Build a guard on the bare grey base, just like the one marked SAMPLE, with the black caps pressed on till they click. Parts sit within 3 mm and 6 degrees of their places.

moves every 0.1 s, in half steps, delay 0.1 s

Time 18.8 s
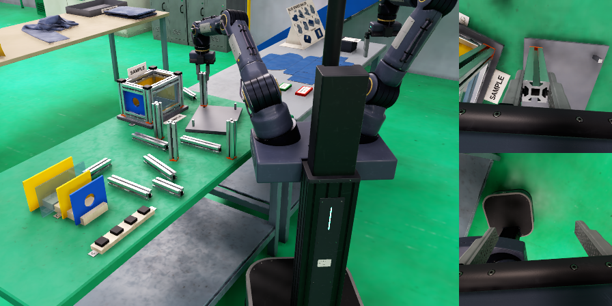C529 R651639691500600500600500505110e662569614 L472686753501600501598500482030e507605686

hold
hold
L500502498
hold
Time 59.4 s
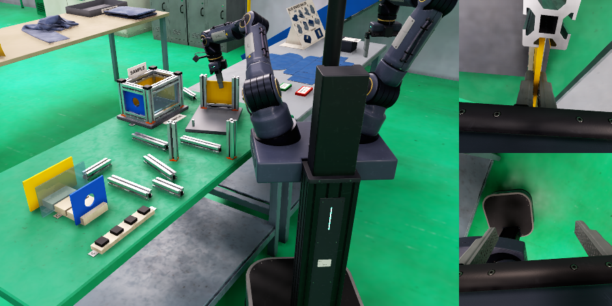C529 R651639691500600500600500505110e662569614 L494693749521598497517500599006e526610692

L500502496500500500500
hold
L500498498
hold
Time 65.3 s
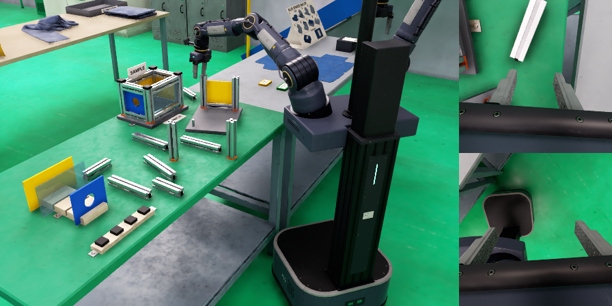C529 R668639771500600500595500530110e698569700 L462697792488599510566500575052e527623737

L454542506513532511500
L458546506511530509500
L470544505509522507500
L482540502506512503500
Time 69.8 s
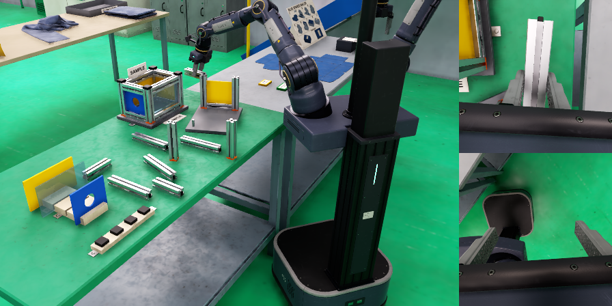C529 R668639771500600500595500530110e698570700 L464688780477596517560500580030e541602734

L566448428498466498500
L568452428498466500500e580446475
L568454428498466500500e584454473
L570454426500468500500e584458469
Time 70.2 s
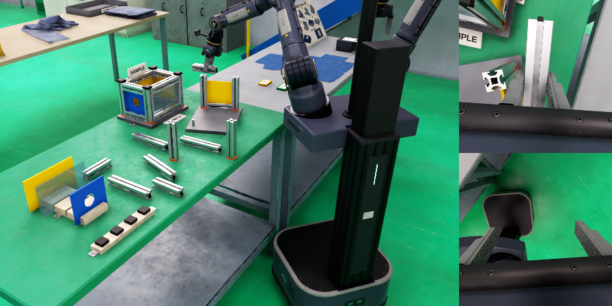C529 R668639771500600500595500530110e698569700 L478678766475596511539500592030e556589728

L566468428500472500500e573466466
L561482437498478500500
L540506456498486498500
L520522476
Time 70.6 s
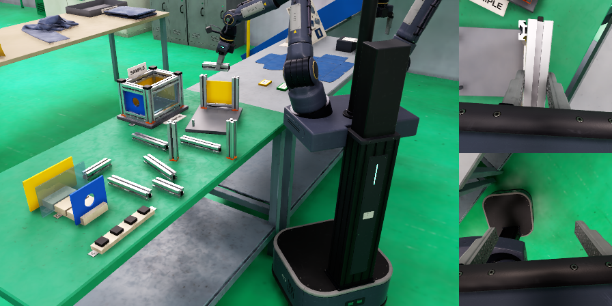C529 R668639771500600500595500530110e698569700 L491671752473596506520499598030e572581721

L503520490
L500508496
hold
L502498498
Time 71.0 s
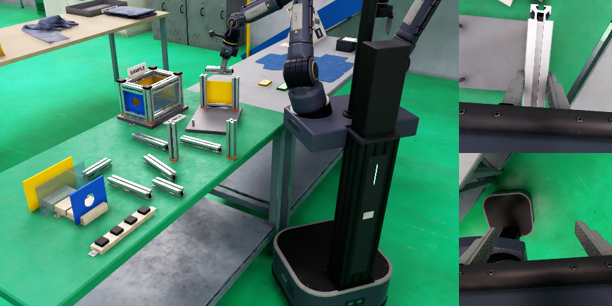C529 R668639772500600500595500530110e698569700 L494674749474596505518500598030e573581720

L500498498500500502500
L500502498501500508500
L498506498503502514500
L500510498503502512500
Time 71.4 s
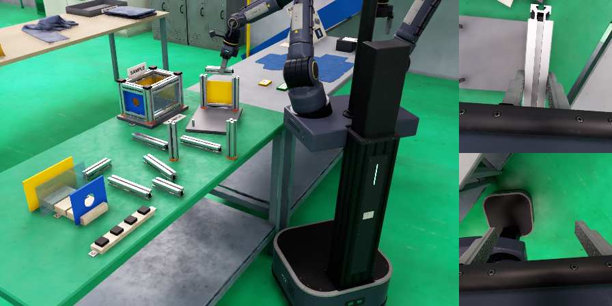C529 R668639771500600500595500530110e698569700 L494675749472596505518500598030e574581721

L500512498
L502512498
L504508498
L504508498
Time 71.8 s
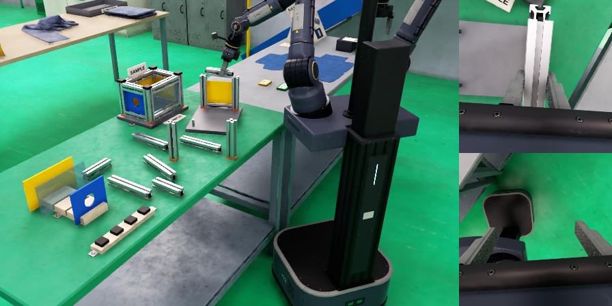C529 R668639772500600500595500530110e698569700 L494678749467594506519500598030e575581721

L502512498500500498500
L500514498499500492500
L498516498497500488500
L498518498499500490500
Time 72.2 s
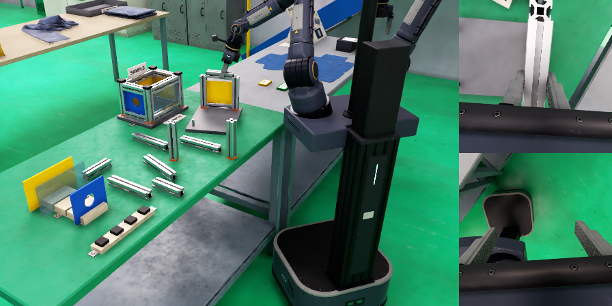C529 R668639772500600500595500530110e698569700 L494680749470595506519500598030e572582723

L498520498
L500518498
L500516498500500500500
L502508498
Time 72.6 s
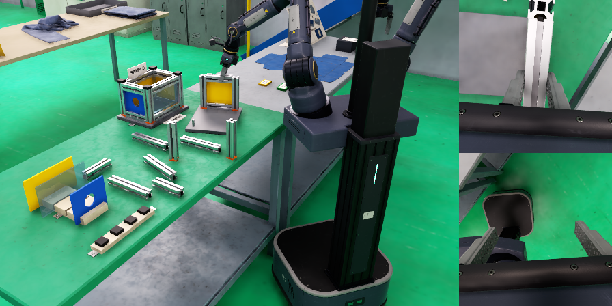C529 R668639772500600500595500530110e698569700 L494684749473596505519500598030e570583723

hold
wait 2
L500502498500500500514
hold
hold
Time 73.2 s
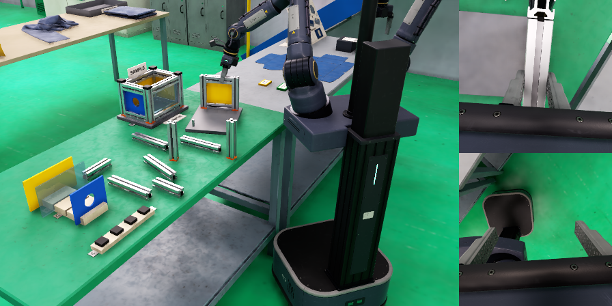C529 R668639771500600500595500530110e698569700 L494685749473596505519500598030e569583724

hold
hold
hold
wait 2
L500478498
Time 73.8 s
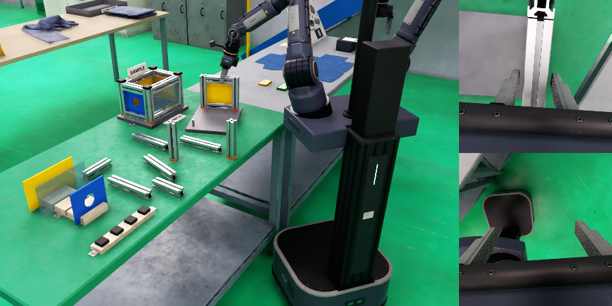C529 R668639772500600500595500530110e698569700 L494685749473596505519500598044e569584724

L501458494500500500511
L502446480
L504450457500502498500e515472465
L506468427500506496500
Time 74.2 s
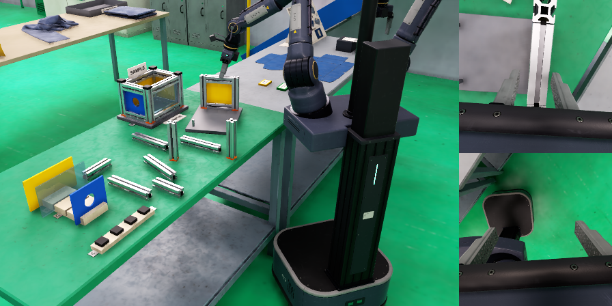C529 R668639772500600500595500530110e698569700 L494677747473596505519500598052e571581721

L509488401497510494500
L510500387497512492500
L510502387497514492500
L510502387497514492500
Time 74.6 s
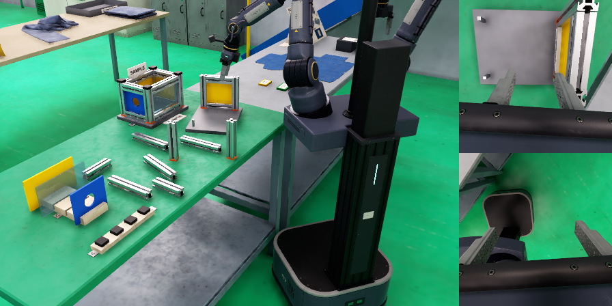C529 R668639771500600500595500530110e698569700 L496675727478597506526500597055e570572708

L512504387497514490500
L512504385495516490500e482480429
L512504389495516492500e489486441
L512502389495514492500
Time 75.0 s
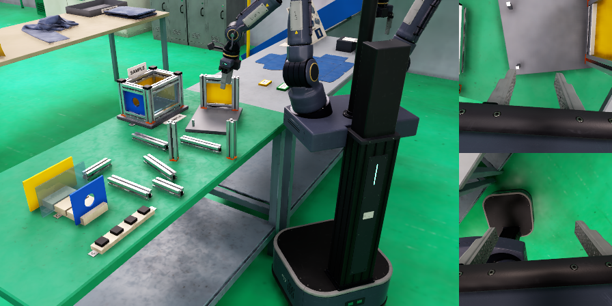C529 R668639771500600500595500530110e698569700 L498676704485599506537500593055e564566691

L510500389495514492500
L510502385495514492500
L510502387495514492500e489500487
L512502385493514493500e483504508
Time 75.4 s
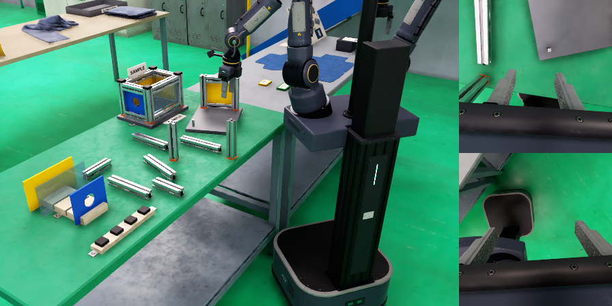C529 R668639771500600500595500530110e698569700 L501677682491599506546499589055e563564681

L512500385493514493500e473506518
L510500387493514493500e461508513
L508502387493514493500e452508506
L509504393494512495500e449510494
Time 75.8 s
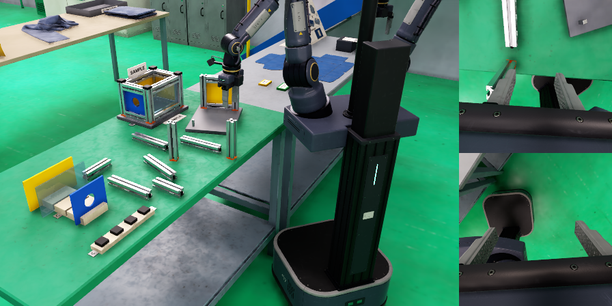C529 R668639771500600500595500530110e698569700 L503677658497600503555500584055e557565682

L508506403496510496500e451510486
L506512427e460508477
L504516453498502498500e472506474
L502512476e484502483
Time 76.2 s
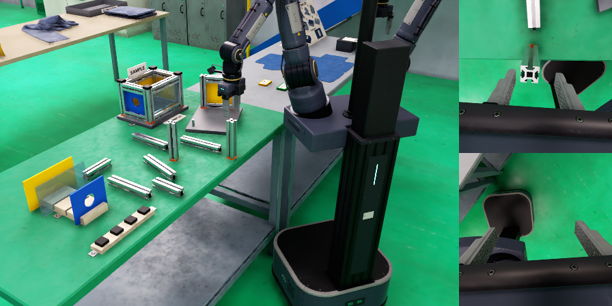C529 R668639771500600500595500530110e698569700 L504679641499600501560500580055e548567679

hold
L500500498
hold
L500502500
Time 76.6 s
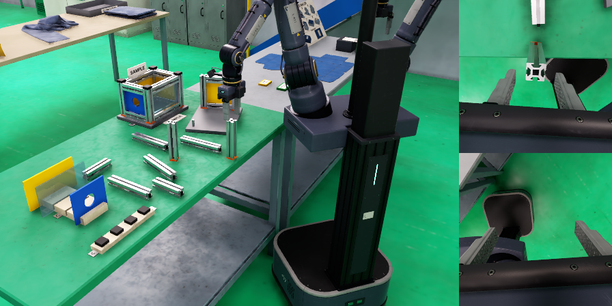C529 R668639771500600500595500530110e698569700 L505681639500600500560500580055e545567677

L500514500
L500532500e486502473
L502544500e484504449
L502546500
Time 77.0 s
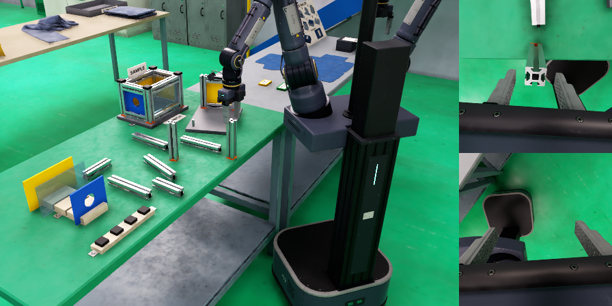C529 R668639771500600500595500530110e698569700 L505686639500600500560500580055e543567671

L500540500498500500500
L498530500
L500516500
hold
